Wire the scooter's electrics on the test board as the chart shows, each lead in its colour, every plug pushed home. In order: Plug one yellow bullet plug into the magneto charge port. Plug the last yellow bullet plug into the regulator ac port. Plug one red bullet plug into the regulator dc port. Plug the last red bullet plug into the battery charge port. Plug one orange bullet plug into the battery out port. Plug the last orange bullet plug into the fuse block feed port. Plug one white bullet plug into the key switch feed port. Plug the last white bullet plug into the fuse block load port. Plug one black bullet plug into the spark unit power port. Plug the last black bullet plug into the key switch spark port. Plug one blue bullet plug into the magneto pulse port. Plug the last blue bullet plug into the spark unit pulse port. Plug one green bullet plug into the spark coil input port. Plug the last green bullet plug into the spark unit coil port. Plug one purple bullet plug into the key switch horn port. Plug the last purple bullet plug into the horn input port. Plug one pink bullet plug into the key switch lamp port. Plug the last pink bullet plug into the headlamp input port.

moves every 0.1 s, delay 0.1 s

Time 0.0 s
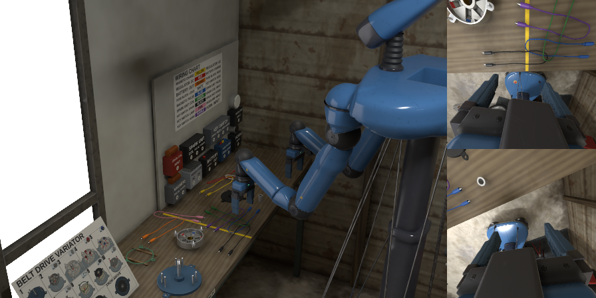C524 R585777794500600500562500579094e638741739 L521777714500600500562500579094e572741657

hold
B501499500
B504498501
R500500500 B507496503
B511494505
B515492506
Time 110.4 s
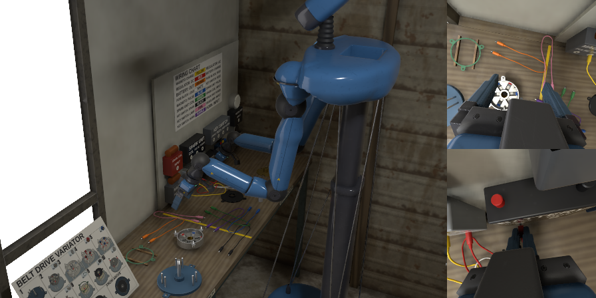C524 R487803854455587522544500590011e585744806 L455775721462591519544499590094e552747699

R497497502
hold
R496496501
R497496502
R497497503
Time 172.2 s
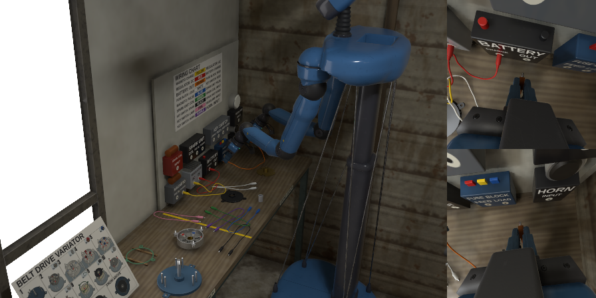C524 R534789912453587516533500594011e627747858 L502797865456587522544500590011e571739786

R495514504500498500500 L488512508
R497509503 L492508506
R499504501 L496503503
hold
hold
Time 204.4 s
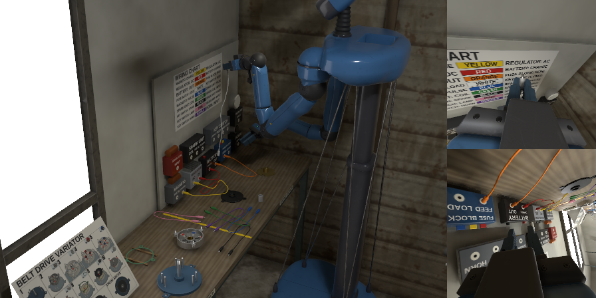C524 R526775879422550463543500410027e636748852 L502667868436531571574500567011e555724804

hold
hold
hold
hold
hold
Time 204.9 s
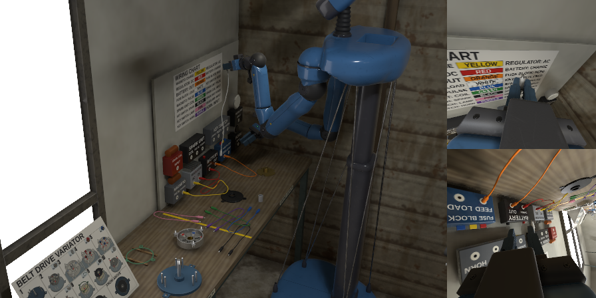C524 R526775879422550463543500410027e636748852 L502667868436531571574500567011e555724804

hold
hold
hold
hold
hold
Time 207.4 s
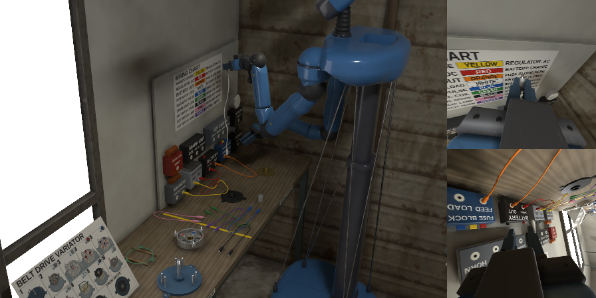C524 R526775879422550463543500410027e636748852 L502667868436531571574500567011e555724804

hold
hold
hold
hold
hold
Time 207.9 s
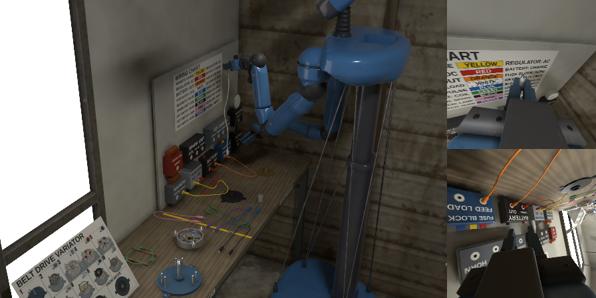C524 R526775879422550463543500410027e636748852 L502667868436531571574500567011e555724804

hold
hold
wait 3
R496501494
R491503488
R487504483
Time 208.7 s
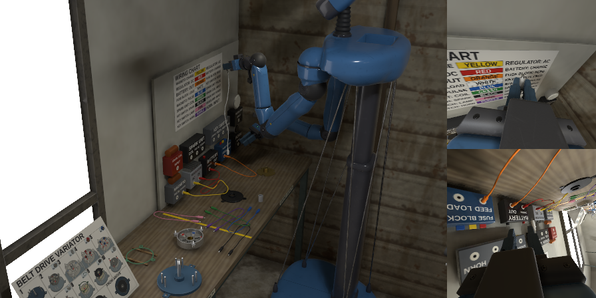C524 R525776877422550463543500410027e636748852 L502667868436531571574500567011e555724804

R485505479
R484506477
R485506478
R488504482
R491502488
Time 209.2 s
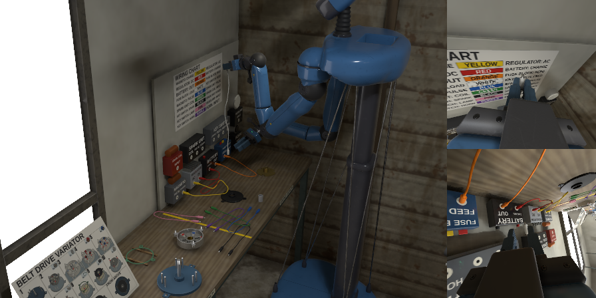C524 R517779866422550463543500410027e634748852 L502667868436531571574500567011e555724804

R495501494
hold
hold
R501499500
hold
hold
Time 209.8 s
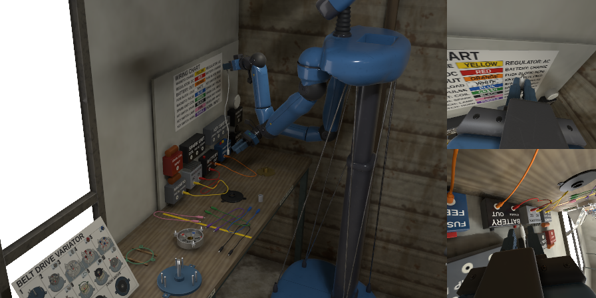C524 R515779863422550463543500410027e634748852 L502667868436531571574500567011e555724804

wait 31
R497500498500500499500
R494500497501500498500
R491499496502500498500 L500500500
R489500494502500498500
R488500494502500498500
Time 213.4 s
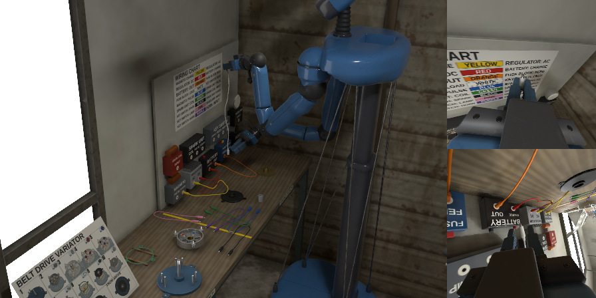C524 R512779862423552464543501410027e631748853 L502667868436531571574500567011e556724804

R488500495502500498500
R490500496502500498500
R493499497
hold
hold
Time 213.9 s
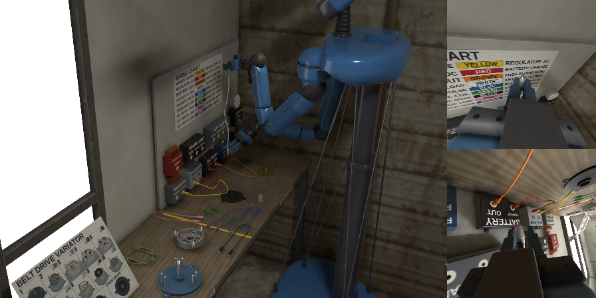C524 R507779859425556465543502410027e627747854 L502667868436531571574500567011e556724804

hold
hold
hold
R500500500501500500474
hold
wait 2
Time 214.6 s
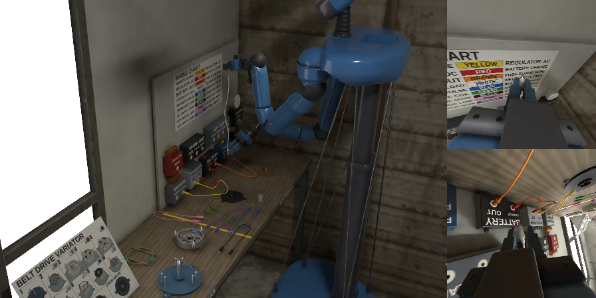C524 R507779859424556466543503410027e627747854 L502667868436531571574500567011e556724804

hold
hold
hold
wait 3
R501499500502499500500 L501503499
R501499501505497500500 L501507498499499500500
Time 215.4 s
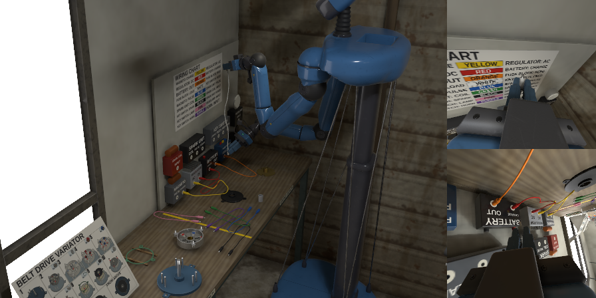C524 R507779860425556466543503410011e627747854 L502667868436531571574500567011e556724804

R502499501509496501500 L501511498499499499500
R502498502511495502500 L500514498499499498500
R503498502512494502500 L500516497498499498500
R503498502513494501500 L500518496498499499500
R503498503514493501500 L500518497498498499500
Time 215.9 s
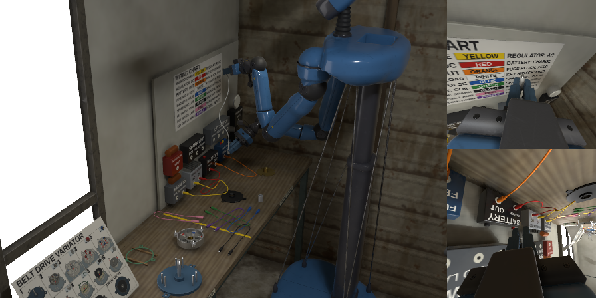C524 R508779861426560470551521417011e628747854 L502675867436535569573500568011e559728800

R503498503514493501500 L500518497498498498500
R503499504513493501500 L501518497497498497500
R504499504513493501500 L500519496
R504500505513492501500 L500518497498499498500
R503500505513492500500 L500518497497498497500
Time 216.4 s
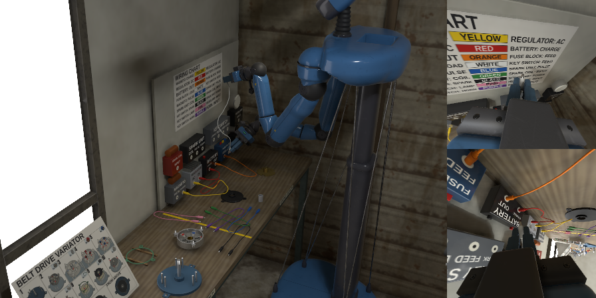C524 R510778863428566477561542433011e628747854 L502685865435539565571500570011e562733795

R503500505513493500500 L500518497497498497500
R503500505513493501500 L500518497498499498500
R504501506513492501500 L500519498498499498500
R504500507513492500500 L500519498497498497500
R504500507513492499500 L501519498497498497500
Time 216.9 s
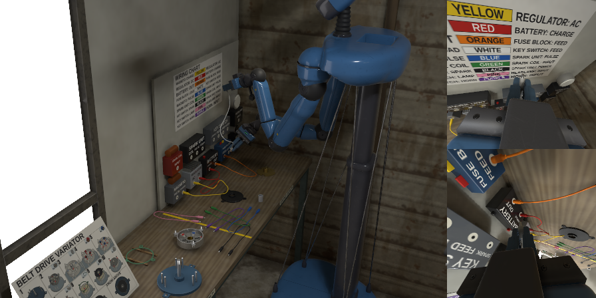C524 R511778866430570483569557455011e628747853 L502695864435546561569500573011e565736791

R504500507512492499500 L501518499497498497500
R504501507512492498500 L500518499497498497500
R505502508512491497500 L500519499497499497500
R504502508512491497500 L500519499497499497500
R504502508512491497500 L500518498498498497500
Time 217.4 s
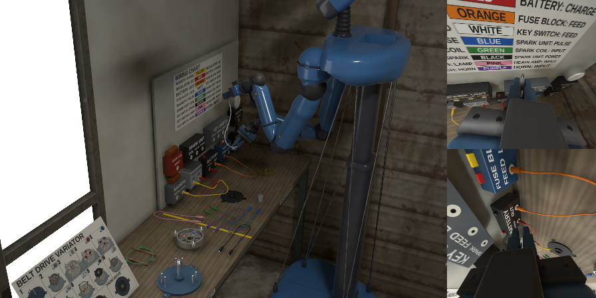C524 R514779870435575489576563482011e627747854 L502706863436553556566500575011e568738788

R504502507512491497500 L501518499497498497500
R504503508512492498500 L501518499497499496500
R503503508512491499500 L501518499497499496500
R503504508512491499500 L500519500497498496500
R504504509511491499500 L500519500496498496500
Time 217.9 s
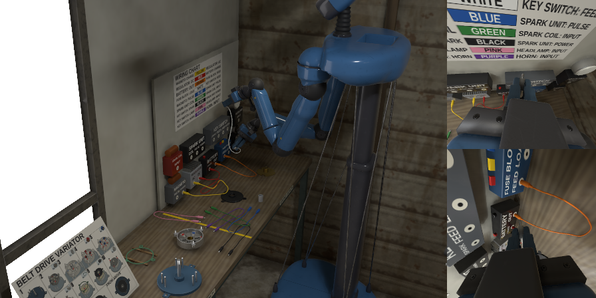C524 R516781875439579496579561510011e627747854 L502716862439560551564500577011e569739786

R504504509511490500500 L501519499496499496500
R504504510511490499500 L501519499497499496500
R504505510511491498500 L500518499497498496500
R504505509512491497500 L499518499496498495500
R504505509512491496500 L500518500496498495500
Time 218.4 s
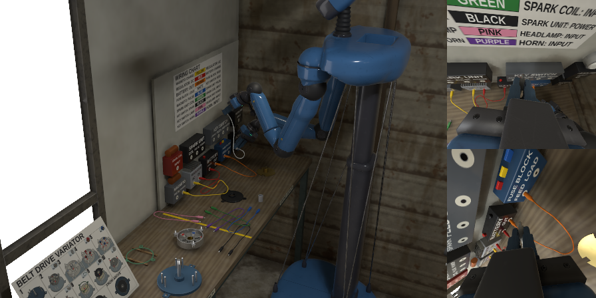C524 R518783880441581503576554537011e628747854 L503727862442568545562500579011e570739785

R504505510511491496500 L500518500497499496500
R503505511511490496500 L500518499497499496500
R503505510511490496500 L499519499496498495500
R504505510510490495500 L499519500496498495500
R504505509509489495500 L500518500497498495500
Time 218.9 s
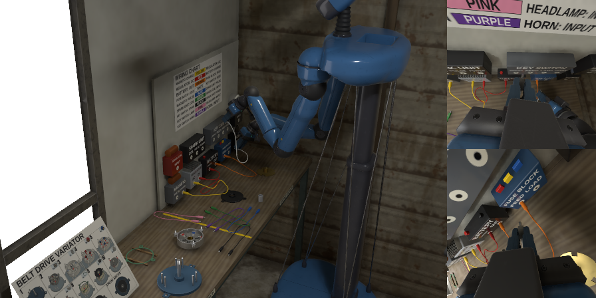C524 R520787885446584510570538561011e626747855 L502738862448576538559500581011e569739786

R504504509509489495500 L500518499497498496500
R504504509509490495500 L499518499497498496500
R504504508509490494500 L499518500497498496500
R504504508510489494500 L499518502497498496500
R503504509510489495500 L499517503497498496500
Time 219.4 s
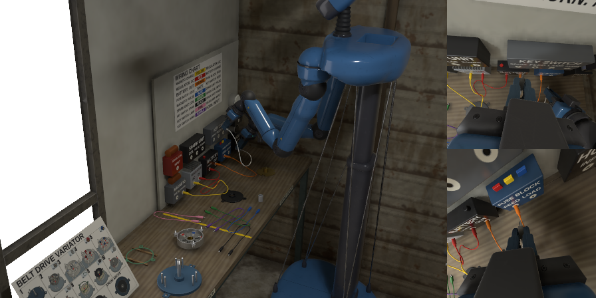C524 R522789891452587514558519579011e624747855 L502748862453582532556500583011e569739786

R503505511510490496500 L500517505498497496500
R503508513510491496500 L500517506498497496500
R499514518507493497500 L500515507498497496500
R494519522504496498500 L499514508498498496500
R489520521 L499514508498498497500
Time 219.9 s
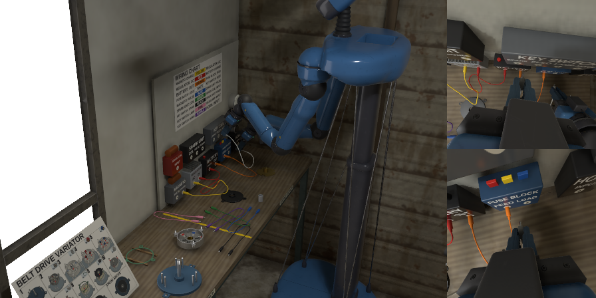C524 R522795899456587521544501590011e621746857 L501757865458587526551500586011e567737790

R486518517501500500500 L499511507498498498500
R487513512 L500508505499498498500
R491508508 L500506503
R496503504
L501499500
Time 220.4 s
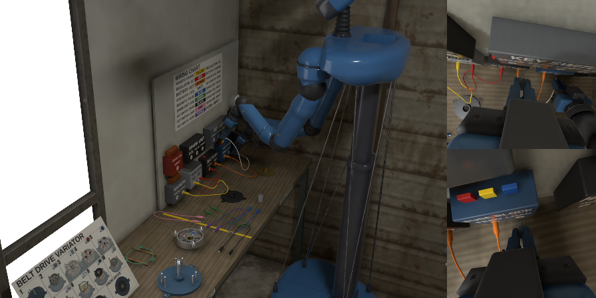C524 R516803906456587522544500590011e614744861 L500763868460589522549500587011e566736792

L501499500
hold
hold
hold
R500500500
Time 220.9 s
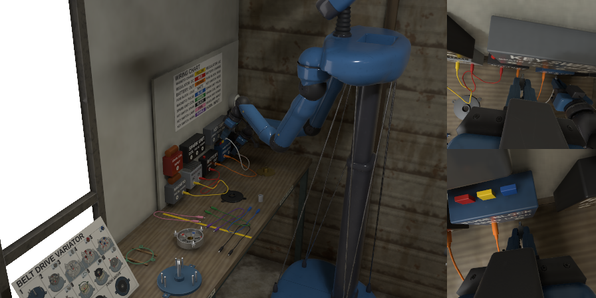C524 R516803906456587522544500590011e614744861 L501763868460589523549500587011e566736792

R499500501
R498500502
R498500501
R498500501
hold
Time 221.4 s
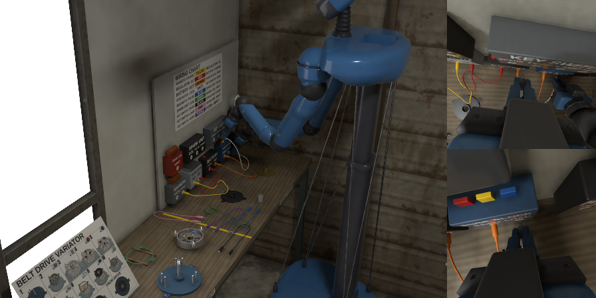C524 R515803907456587522544500590011e613744862 L501763868460589523549500587011e566736792

R499499501
R499500500
R499500500
R499500501
R499500501
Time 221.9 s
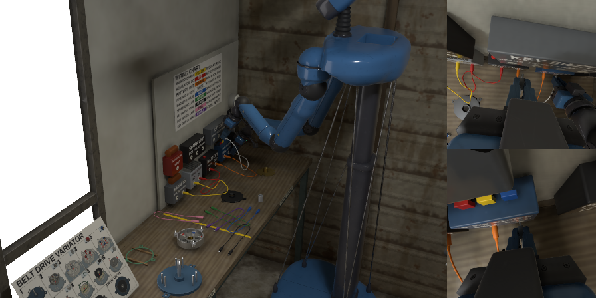C524 R514803907456587522544500590011e613743862 L501763868460589523549500587011e566736792

R498500501
hold
R498500502
hold
R497500502
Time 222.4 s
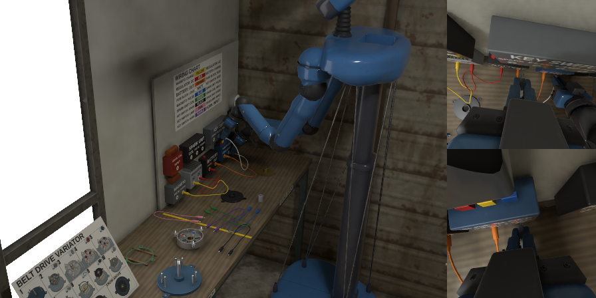C524 R514803907456587521544500590011e612743862 L501762868460589523549500587011e566736792

hold
R497499502
R496499502
hold
R500500500500500500500
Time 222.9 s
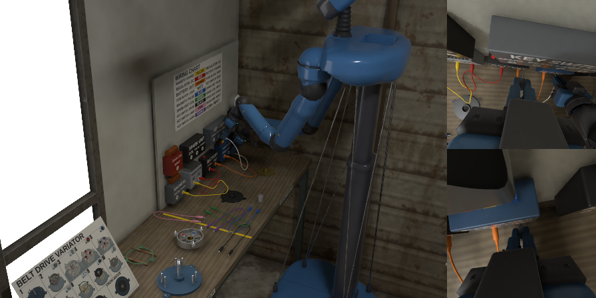C524 R513803907457588521544500590011e611743863 L501762868460589523549500587011e566736792

hold
hold
hold
hold
hold
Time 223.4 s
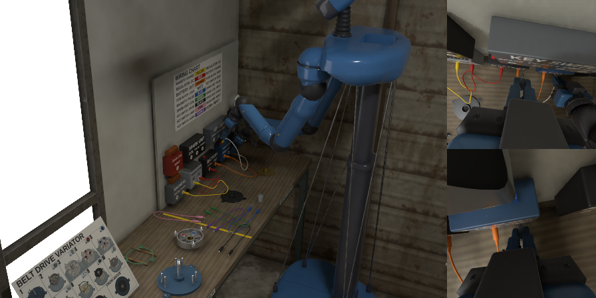C524 R513803907457588521544500590011e611743863 L501763868460589523549500587011e566736792

R499500500500500501500
R499500501
R498499501
R497499502
hold
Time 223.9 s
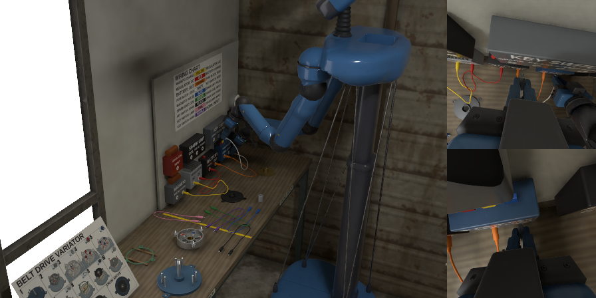C524 R513803907456587521544500590011e611743863 L501762868460589523549500587011e566736792

R496499502
R495499503501500501500
R494499503
R494499504
R493499504
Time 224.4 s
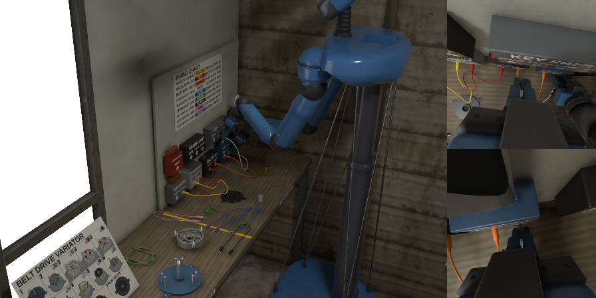C524 R513803907457588521544500590011e611742863 L501762868460589523549500587011e566736792

R493499504
R492500504
R493499504
R494499503
R493499504
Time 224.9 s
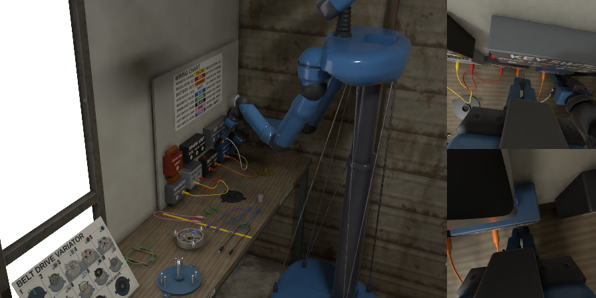C524 R512803908457588521544500590011e610742863 L501762868460589523549500587011e566736792

hold
hold
hold
R495499503
R496499502
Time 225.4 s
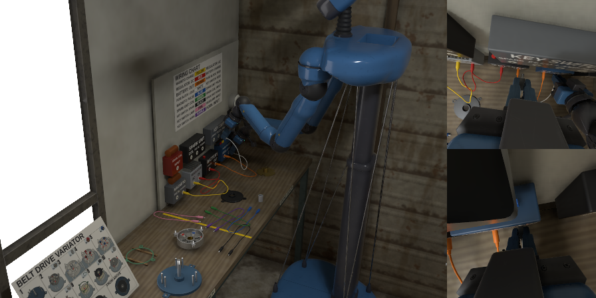C524 R512803908457588521544500590011e610742863 L501762868460589523549500587011e566736792

R498499501
R499499501
R500500500
R502500499
hold
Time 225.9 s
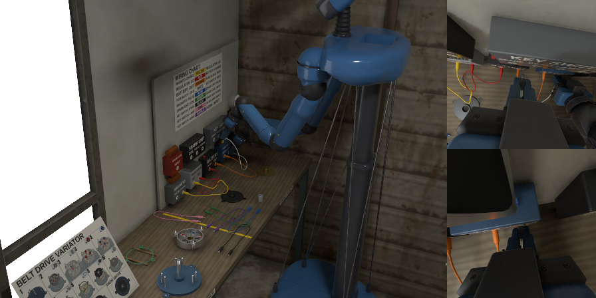C524 R512803908456587522544500590011e611743863 L501763868460589523549500587011e566736792

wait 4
R501499500500500500500
hold
hold
hold
R501499500500500500515
hold
hold
hold
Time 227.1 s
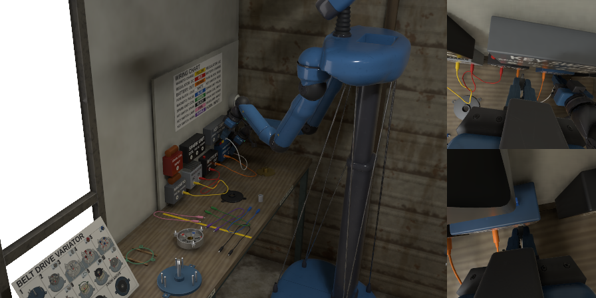C524 R512803908455587521543500590014e611743863 L501763868460589523549500587011e566736792

hold
hold
R500500499
hold
hold
hold
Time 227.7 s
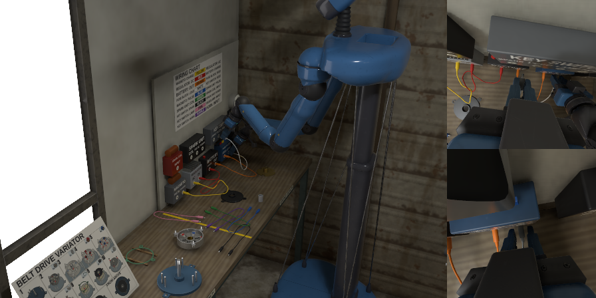C524 R512803908455587522544500590026e611743863 L501763868460589523549500587011e566736792

R504493499 L501500501
R509486497 L501500502
R515481497 L501500504500499500500
R519478500500499500500 L501501505
R523478507501497500500 L501501505500499500500
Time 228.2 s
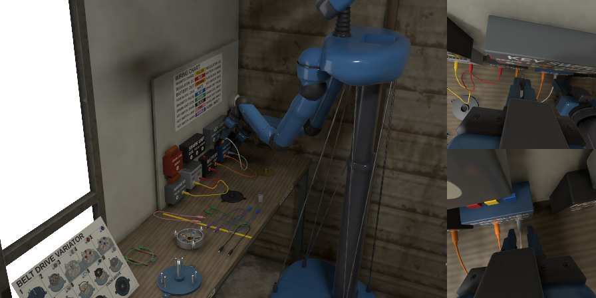C524 R518795907455587521543500590026e617745861 L501763870460589522548500588011e566735793

R527481514501495501500 L501501505
R527483518500493502500 L500501506500499500500
R525482518500492502500 L500502506
R520475513501492502500 L501501506500499500500
R515469506501493502500 L501501505500499500500
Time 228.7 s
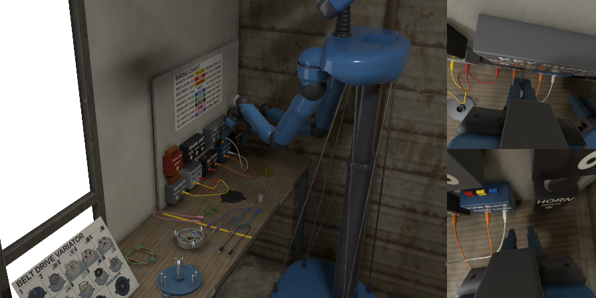C524 R532783916450585516531500595026e626746860 L501764873460589521546500589011e565734795

R510465501501493502500 L500501505500499500500
R507464499501494502500 L500501505500499500500
R504466498501495502500 L500501505500499500500
R502470499500496502500 L500501505500499500500
R501477499500497501500 L500500504
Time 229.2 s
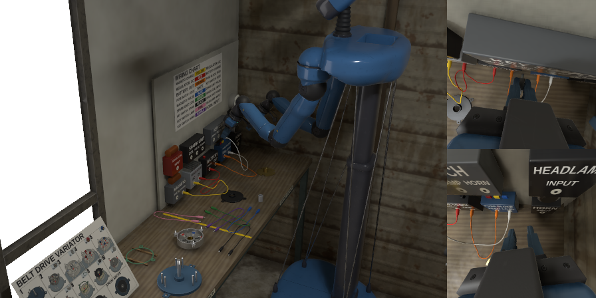C524 R536765915445582512520500598026e626746861 L501765876459589520544500590011e565732798

R500485499 L500500502
R500493500500499500500
R500497500 L501500500
hold
hold
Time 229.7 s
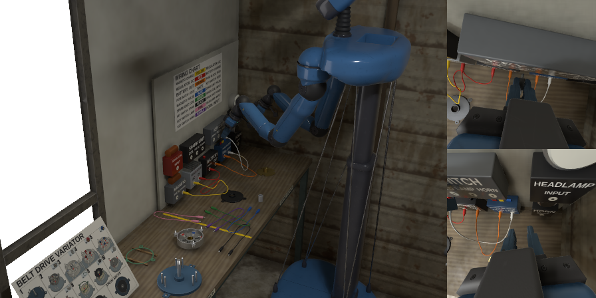C524 R536761915444582511519500598026e624746862 L501765877459589520544500590011e565732798

R500500500
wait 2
L499500500
L497499500
L497499501
L498499501
L499499501500499500500
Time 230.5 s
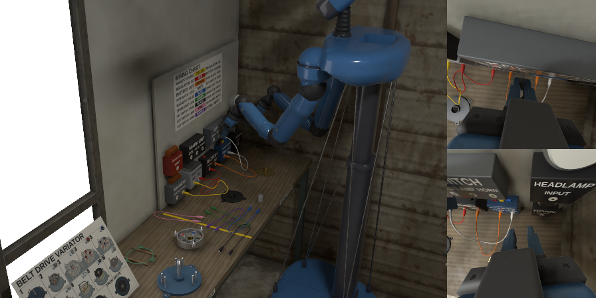C524 R536761915444582511519500598026e624746862 L500765877459589520544500590011e564731799

L499499501
L499500500
L499500500
L499500501
L498499501
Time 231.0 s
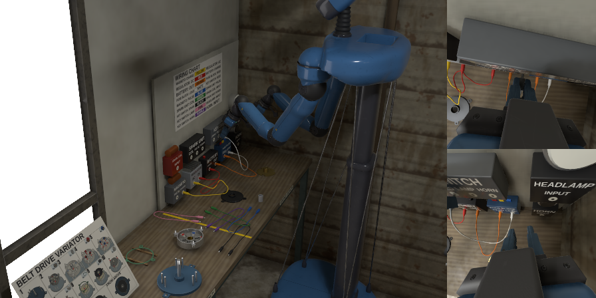C524 R536761915444582511519500598026e624746862 L500765878459589520544500590011e564731799

hold
L499500500
L498500501
hold
L498500501
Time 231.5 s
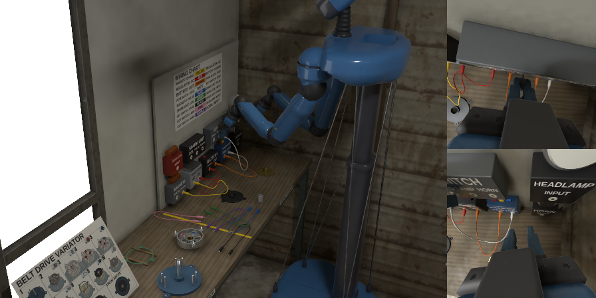C524 R536761915444582511519500598026e624746862 L499765878459589520544500590011e563730800

L497500501
L497500501
L497500501
L496500502
hold
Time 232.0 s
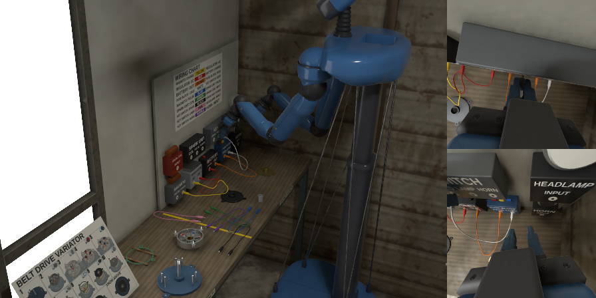C524 R536761915444582511519500598026e624746862 L498765878460589520544500590011e563730800

L499500500500500500500
hold
hold
hold
hold
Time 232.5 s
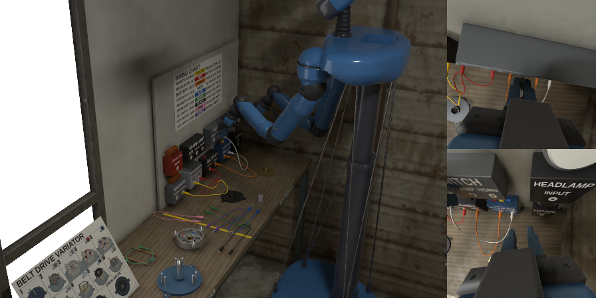C524 R536761915444582511519500598026e624746862 L498765878460589520544500590011e563730800

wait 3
L498500501
L497500501
L496500502501500501500
L495500502
L495500502
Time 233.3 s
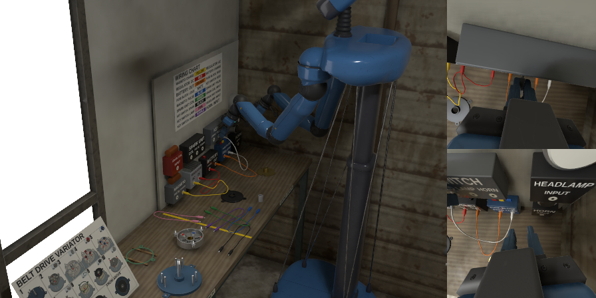C524 R536761915444582511519500598026e624746862 L498765878460589520544500590011e562730800

L494500502
L494500503
L493500503
L493500503
L492500504
